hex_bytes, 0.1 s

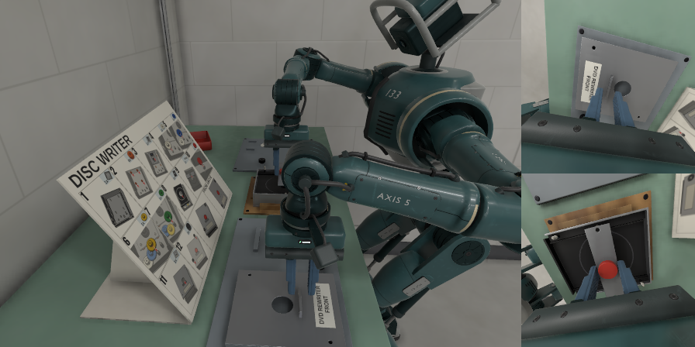R 61 380 778, -1 100 0, -100 0 8, 35. L 60 392 382, 1 100 1, -100 1 7, 20. Base. Camera 448, -1 45 89, 100 1 0

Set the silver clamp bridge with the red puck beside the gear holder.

71D85A7EA800800800C2B71E7DA7C6800800800D35800800800
